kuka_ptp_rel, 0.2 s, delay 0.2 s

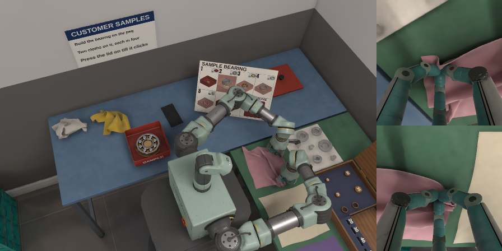R joints 96 6 -114 84 -104 80 -7, 504 15 14, -1 0 -100, -51 -86 0, 1, tips 0 -10 143, 5 3 142, -9 5 142. L joints 87 33 -99 91 -122 94 -57, 540 173 15, 1 -1 -100, 5 -100 1, 0, tips 0 11 144, 6 -3 142, -7 -3 143. Torso joints 306. Base. Camera -200 -418 1560, 20 50 -84, 93 -36 1

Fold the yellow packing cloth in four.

R: PTP_REL {A1 1.66, A2 0.27, A3 0.66, A4 0.56, A5 0.94, A6 1.26, A7 -0.62}
R: GRIP(0.0)
L: PTP_REL {A1 1.87, A2 -0.44, A3 -0.22, A4 -0.48, A5 1.11, A6 2.00, A7 -1.17}
L: GRIP(0.8)
L: SET_index({index_x -0.4, index_y 0.9, index_z -0.5})
